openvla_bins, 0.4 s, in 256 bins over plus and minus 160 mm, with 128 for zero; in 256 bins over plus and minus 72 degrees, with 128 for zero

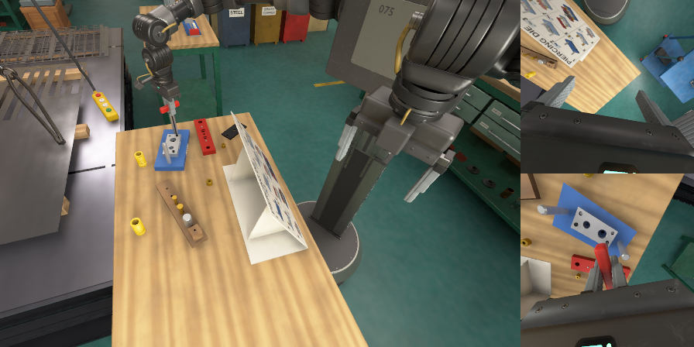R -344 -243 994, -6 65 76, -74 -54 41, 15. L 182 -3 409, -6 65 76, 74 54 -40, 110. Base. Camera 1635, 6 -65 -76

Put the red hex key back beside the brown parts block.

128 128 128 128 129 130 0 128 128 128 128 128 128 255 128 128 128
